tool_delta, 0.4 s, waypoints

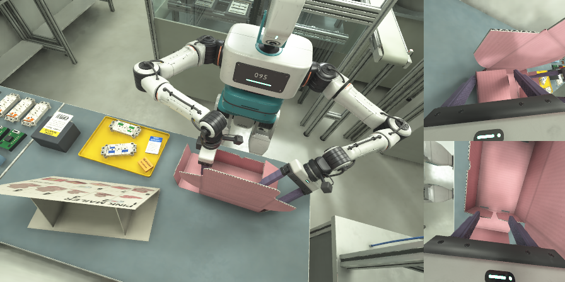R 42 756 372, 0 100 -1, -24 -1 -97, 84. L 248 741 248, -68 69 -25, -73 -64 23, 112. Base. Camera 1701, 7 84 54, 100 -8 0

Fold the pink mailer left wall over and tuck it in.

R499498518501500500502 L497504510497500498480 B500500500
